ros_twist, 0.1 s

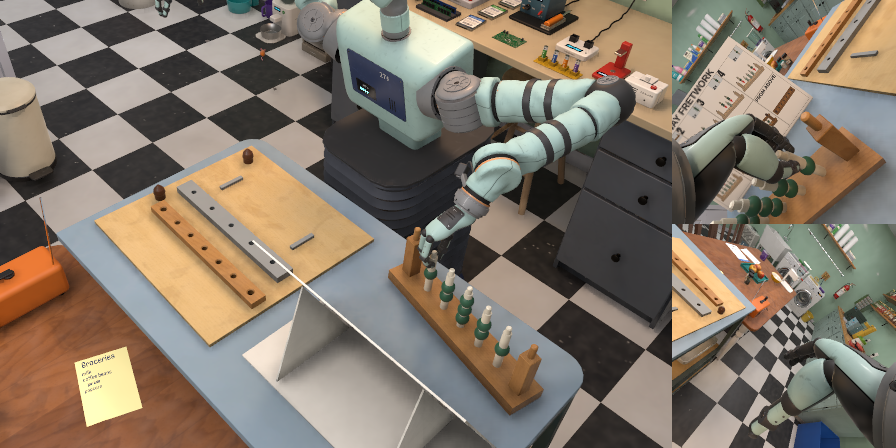R 411 -375 293, 0 0 -100, 100 0 0, 81, tips 13 -10 103, 18 89 104, 3 90 105. L 412 448 114, 4 2 -100, -99 16 -3, 9, tips 13 -29 104, 18 -51 105, 3 -50 105. Base. Camera 1132 942 993, -50 -53 -69, -75 66 4

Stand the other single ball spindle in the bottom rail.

right_twist: {linear: {x: 0.000, y: 0.000, z: 0.000}, angular: {x: 0.00, y: 0.00, z: 0.00}}
right_gripper: {position: 0.081}
right_thumb: {thumb_x: 0.000, thumb_y: 0.000, thumb_z: 0.000}
right_index: {index_x: 0.000, index_y: 0.000, index_z: 0.000}
right_middle: {middle_x: 0.000, middle_y: 0.000, middle_z: 0.000}
left_twist: {linear: {x: -0.001, y: -0.001, z: -0.012}, angular: {x: 0.00, y: 0.00, z: 0.00}}
left_gripper: {position: 0.000}
left_thumb: {thumb_x: 0.000, thumb_y: 0.000, thumb_z: 0.000}
left_index: {index_x: 0.000, index_y: 0.000, index_z: 0.000}
left_middle: {middle_x: 0.000, middle_y: 0.000, middle_z: 0.000}
cmd_vel: {linear: {x: 0.000, y: 0.000}, angular: {z: 0.00}}
